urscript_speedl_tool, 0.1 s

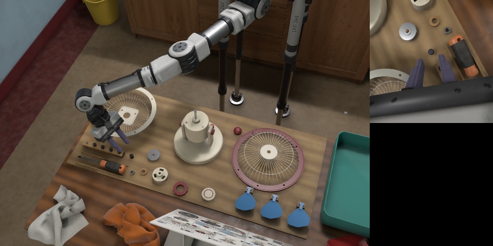R -332 1223 743, 40 87 -29, -59 0 -81, 30. Base. Camera 1297, -7 83 56, 100 8 0

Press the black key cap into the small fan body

speedl(in_tool([0.007, -0.003, 0.051, 0.02, 0.06, 0.01]), a=5)
rq_move(186)
set_base([0.000, 0.000, 0.00])
